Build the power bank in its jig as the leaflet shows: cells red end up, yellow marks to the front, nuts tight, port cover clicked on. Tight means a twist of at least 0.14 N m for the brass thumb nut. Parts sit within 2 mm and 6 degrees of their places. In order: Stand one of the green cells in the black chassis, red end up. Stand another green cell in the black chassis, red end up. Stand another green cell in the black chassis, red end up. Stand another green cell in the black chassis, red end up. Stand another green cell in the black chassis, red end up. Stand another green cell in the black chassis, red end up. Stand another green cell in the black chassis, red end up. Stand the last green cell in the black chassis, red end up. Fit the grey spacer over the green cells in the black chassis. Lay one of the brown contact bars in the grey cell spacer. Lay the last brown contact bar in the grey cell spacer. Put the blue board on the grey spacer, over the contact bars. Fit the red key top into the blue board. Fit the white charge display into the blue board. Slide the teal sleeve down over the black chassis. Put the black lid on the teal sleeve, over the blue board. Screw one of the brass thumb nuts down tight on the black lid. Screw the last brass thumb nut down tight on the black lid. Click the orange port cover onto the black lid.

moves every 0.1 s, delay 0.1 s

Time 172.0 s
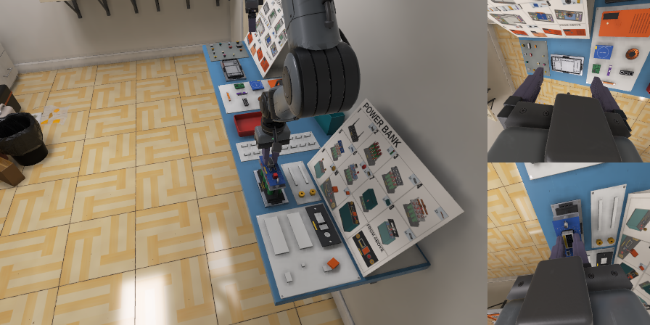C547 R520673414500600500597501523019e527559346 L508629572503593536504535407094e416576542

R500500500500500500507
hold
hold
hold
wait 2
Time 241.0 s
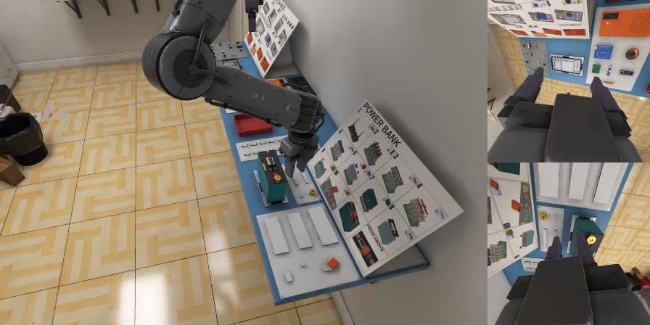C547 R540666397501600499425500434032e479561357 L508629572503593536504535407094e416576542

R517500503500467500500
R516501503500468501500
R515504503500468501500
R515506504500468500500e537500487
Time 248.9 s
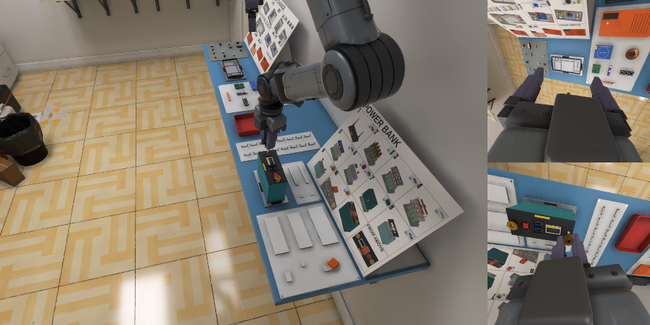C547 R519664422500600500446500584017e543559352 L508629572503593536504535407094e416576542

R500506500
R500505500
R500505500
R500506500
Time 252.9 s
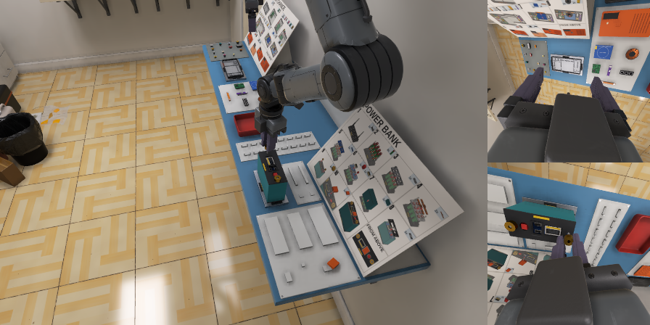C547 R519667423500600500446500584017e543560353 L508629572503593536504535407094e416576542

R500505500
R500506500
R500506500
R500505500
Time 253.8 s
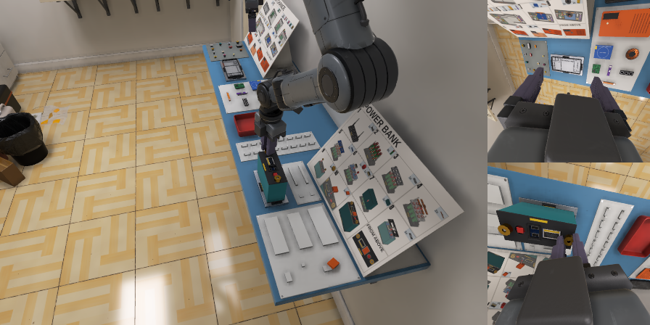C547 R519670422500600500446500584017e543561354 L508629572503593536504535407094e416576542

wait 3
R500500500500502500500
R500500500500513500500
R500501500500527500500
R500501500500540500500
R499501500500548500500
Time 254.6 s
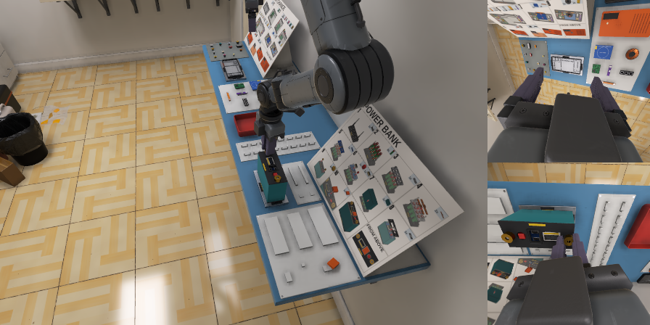C547 R519670422500600500480500598017e538562352 L508629572503593535504535407094e416576542

R499501500500552500500
R499501500500553501500
R499501500500553501500
R499501500500553500500
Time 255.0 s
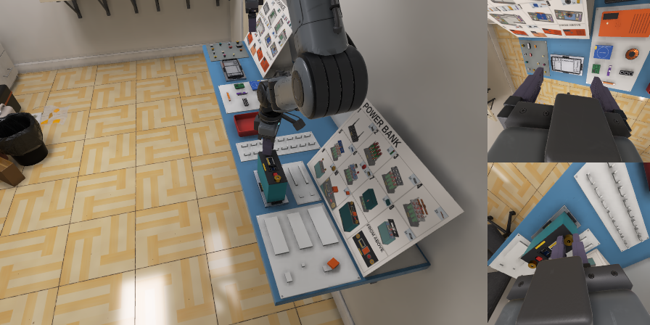C547 R519670422500600500557500583017e527562349 L508629572503593535504535407094e416576542

R499501500500552500500e463502497
R499501500500552500500
R499501500500553500500
R499501501500553500500
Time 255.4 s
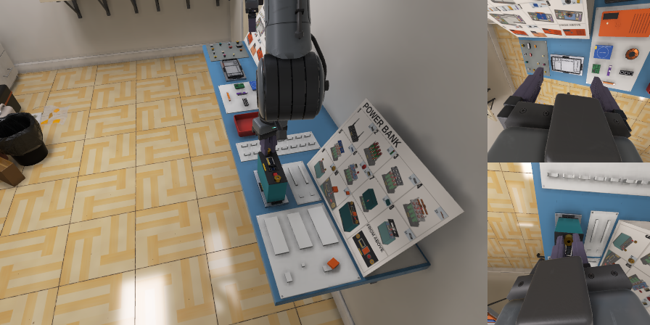C547 R519670422500600500596500527017e510563348 L508629572503593535504535407094e416576542

R499501501500553500500
R499501501500553501500
R500501501500553501500
R500501501500553500500
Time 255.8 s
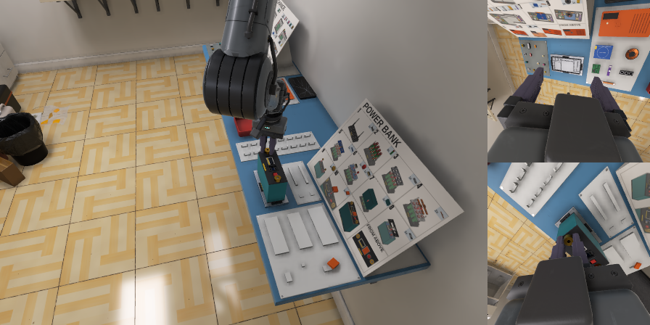C547 R518670422500600500586500449017e490563354 L508629572503593535504535407094e416576542

R500501501500553500500
R500501501500553500500
R500501501500553500500
R500501501500552500500
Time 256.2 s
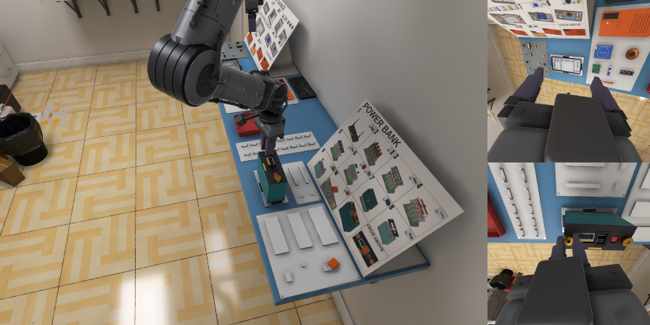C547 R518670422500600500523500403017e469563368 L507629572503593536504535407094e416576542

R500501501500552500500
R501501501500553500500
R501501500500553500500
R500501500500552500500e485498534
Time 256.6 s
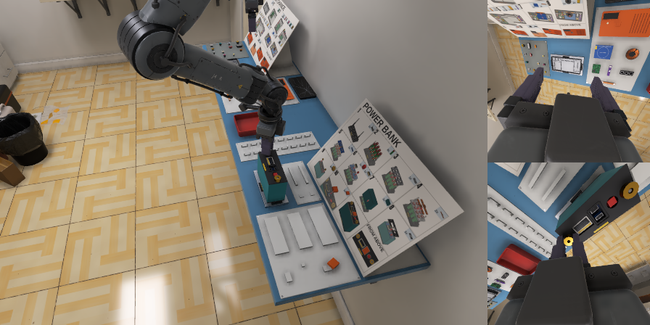C547 R518670423500600500446500416017e454561390 L507629572503593536504535407094e416576542

R500501500500552500500e497500510
R501501500500553500500e501501501
R501502500500553500500e502501500
R501501500500552500500e501501500
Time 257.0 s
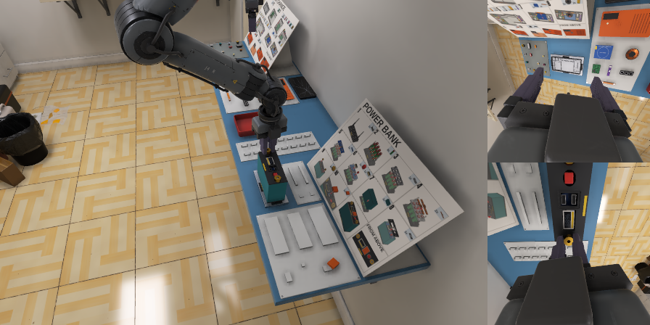C547 R518670423500600500400500491017e453561393 L508629572503593536504535407094e416576542

R500502500500552500500e501502500
R500502500500551500500e501501499
R500501499500544500500e502501498
R500501500500533500500e500501503
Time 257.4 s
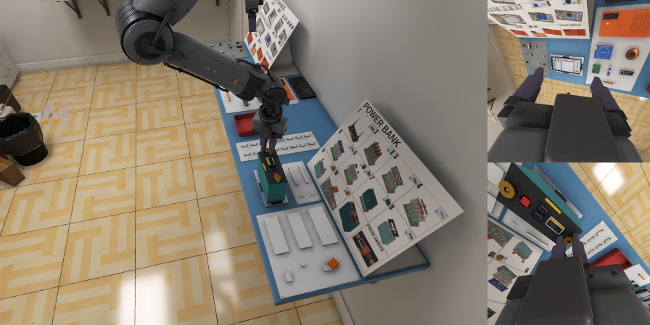C547 R519670423500600500421500561017e453561392 L508629572503593536504535407094e416576542

R500501500500518500500
R500501500500506500500
hold
hold
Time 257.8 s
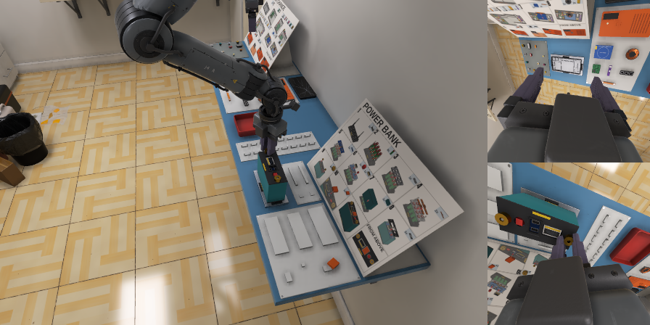C547 R519670423500600500432500573017e452561394 L508629572503593536504535407094e416576542

R500501500500500500514
R500501500500500500511
hold
hold
hold
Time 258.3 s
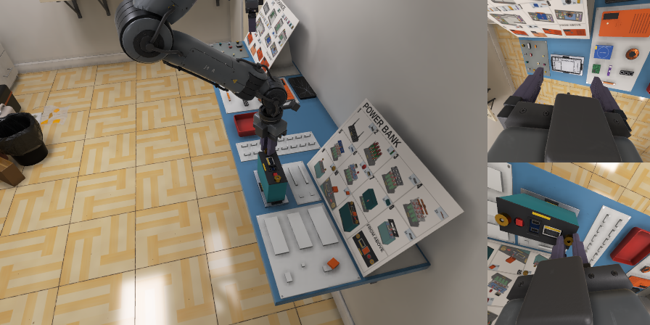C547 R519670422500600500432500574028e452561395 L508629572503593536504535407094e416576542

hold
R500500500500492500500
R500500500500479500500e510502475
R500500499500465500500
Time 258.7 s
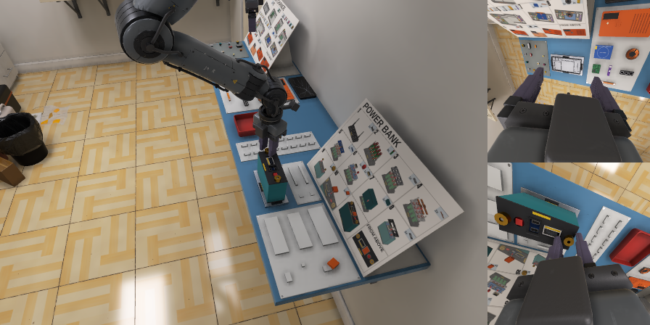C547 R519670422500600500426500567028e454562389 L508629572503593536504535407094e416576542

R500500499500453500500e526503452
R500500501501448500500e534504449
R500500500501446501500
R499500500500446501500
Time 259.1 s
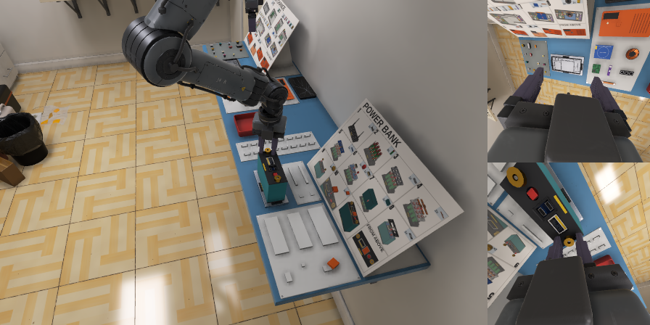C547 R519670422500600500400500491028e468563368 L508629572503593535504535407094e416577542

R500500501500446500500e547501463
R500500501501446500500
R500500500501447500500e550500474
R499500501500447500500
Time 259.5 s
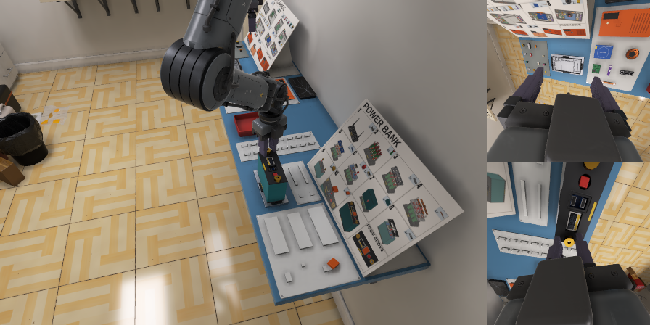C547 R518670422500600500440500420028e490563354 L508629572503593536504535407094e416576542

R501500500500446500500
R500500501500446501500
R499500500500446501500e546500493
R500500500500446500500
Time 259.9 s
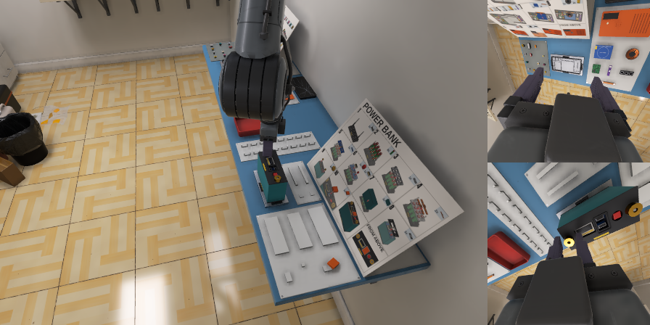C547 R518670422500600500509500400028e512563349 L508629572503593536504535407094e416576542

R501500500500447500500
R499500501500447501500
R499500501500446501500
R500500500500446500500
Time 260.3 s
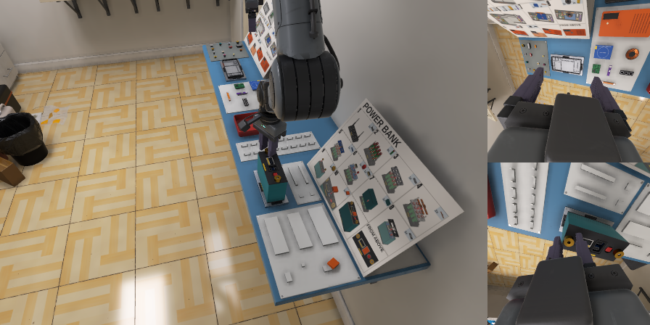C547 R518670422500600500585500448028e528563350 L508629572503593536504535407094e416576542

R500500500500447500500
R499500500500446501500
R500500500500446501500
R500500500500446500500
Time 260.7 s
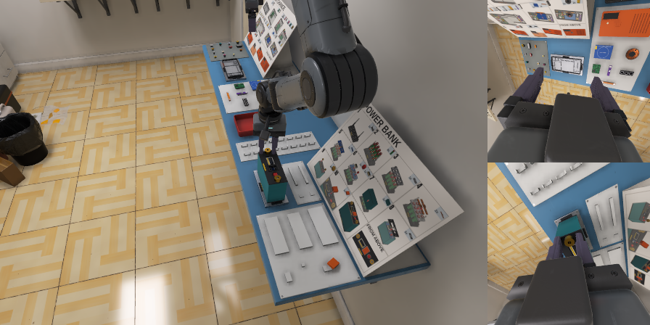C547 R518670422500600500598500518028e539562353 L508629572503593536504535407094e416576542

R500500500500446500500
R500499500500446500500e525497511
R500499500500446500500
R500500500500451500500
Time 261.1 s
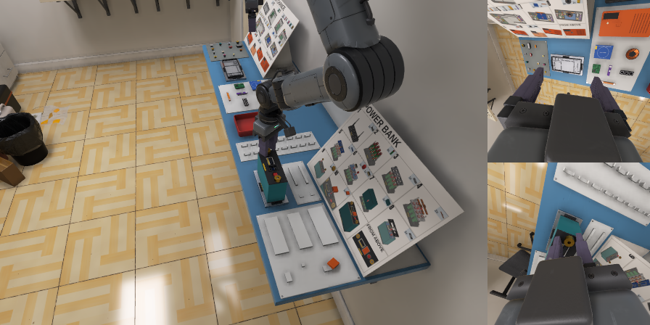C547 R519670422500600500544500590028e550561358 L508629572503593536504535407094e416576542

R499500500500460501500
R500500500500473501500
R501500500500488500500
hold
